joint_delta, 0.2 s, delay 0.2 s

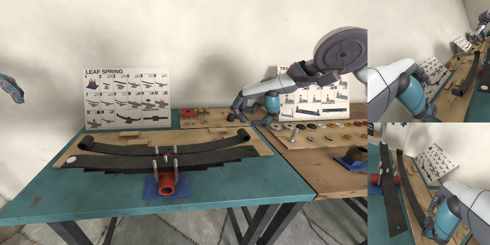R joints 125 72 -69 123 95 -67 7, 644 -238 161, 5 4 -100, 70 71 6, 6, tips 25 38 134, 27 74 136, 9 54 83. L joints -15 89 70 103 132 -57 -31, 655 465 235, 22 -40 -89, -70 57 -43, 56, tips 21 -19 153, 30 -96 155, 6 -96 155. Torso joints 276. Base. Head -4 31. Camera 269 -6 398, 85 -6 -52, -7 -100 0

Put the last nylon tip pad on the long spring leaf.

R480549507586494518540494t500503499i501497499m500500500 L497500496500500503497499t500500500i500500500 T504 B500500500
